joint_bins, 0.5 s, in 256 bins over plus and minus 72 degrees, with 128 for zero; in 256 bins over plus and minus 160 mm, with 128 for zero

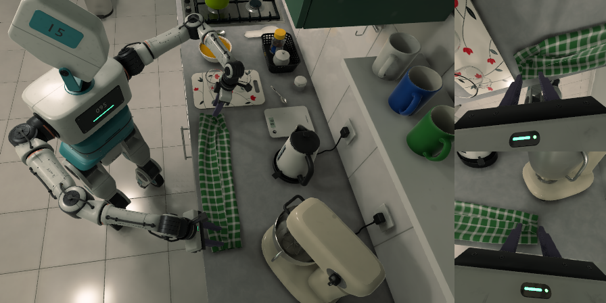R joints 90 13 -86 40 100 -58 -22, 742 -64 99, 42 43 -80, 71 -71 -1, 45. L joints 121 70 -116 97 113 -99 61, 385 384 110, -21 -15 -97, 58 -82 0, 45. Torso joints 371. Camera 898 -325 1237, -26 43 -86, 80 59 5

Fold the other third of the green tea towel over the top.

124 136 128 142 125 140 134 85 132 134 128 148 112 135 147 85 128
